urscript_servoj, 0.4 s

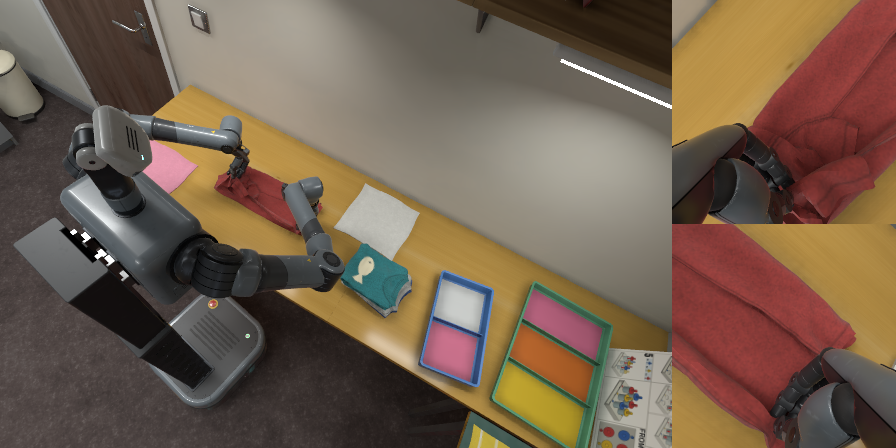R joints 47 42 -70 93 62 -77 50, 486 -113 857, -62 -11 -77, 76 13 -63, 0, tips 16 46 120, 24 57 124, 6 56 124, -13 51 121. L joints 34 56 -55 105 62 -82 53, 468 210 889, -63 -4 -77, -77 -4 64, 0, tips 17 -48 119, 25 -59 125, 6 -58 124, -13 -53 121. Torso joints 768. Base. Camera -64 -559 2115, 45 24 -86, 63 -77 11
servoj([0.8231, 0.7250, -1.2284, 1.6269, 1.0785, -1.3509, 0.8804]) # right
rq_move(255) # right
set_thumb([0.016, 0.046, 0.120]) # right
set_index([0.024, 0.057, 0.124]) # right
set_middle([0.006, 0.056, 0.124]) # right
set_ring([-0.013, 0.051, 0.121]) # right
servoj([0.5878, 0.9716, -0.9539, 1.8297, 1.0787, -1.4291, 0.9321]) # left
rq_move(255) # left
set_thumb([0.017, -0.048, 0.119]) # left
set_index([0.025, -0.059, 0.125]) # left
set_middle([0.006, -0.058, 0.124]) # left
set_ring([-0.013, -0.053, 0.121]) # left
set_torso([0.768])
set_base([0.000, 0.000, 0.0000])

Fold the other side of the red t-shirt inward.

servoj([0.8701, 0.6374, -1.2223, 1.4611, 1.1920, -1.4207, 0.7908]) # right
set_thumb([0.022, 0.072, 0.105]) # right
set_index([0.022, 0.037, 0.115]) # right
set_middle([0.006, 0.045, 0.119]) # right
set_ring([-0.013, 0.052, 0.121]) # right
servoj([0.6916, 0.8421, -0.9977, 1.5671, 1.1689, -1.4804, 0.7390]) # left
set_thumb([0.021, -0.072, 0.106]) # left
set_index([0.023, -0.037, 0.115]) # left
set_middle([0.006, -0.048, 0.120]) # left
set_ring([-0.013, -0.052, 0.121]) # left
set_base([0.000, 0.000, 0.0004])
